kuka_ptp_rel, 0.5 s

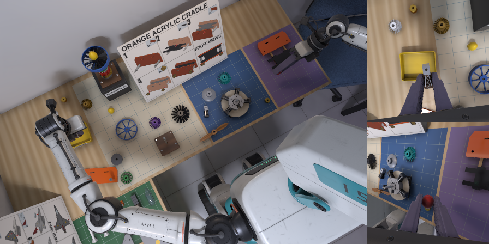R joints 89 74 -97 104 -65 69 -158, 419 -273 126, -1 50 -87, 1 -87 -50, 25. L joints 83 59 -82 54 84 -83 -4, 553 554 114, 11 5 -99, 1 -100 -5, 19. Torso joints 372. Base. Camera 228 259 1124, 17 -9 -98, -45 -89 0

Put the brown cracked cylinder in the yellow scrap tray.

R: GRIP(0.0)
L: PTP_REL {A1 -7.05, A2 -5.55, A3 1.38, A4 -13.47, A5 1.03, A6 7.85, A7 -7.52}
L: GRIP(0.0)
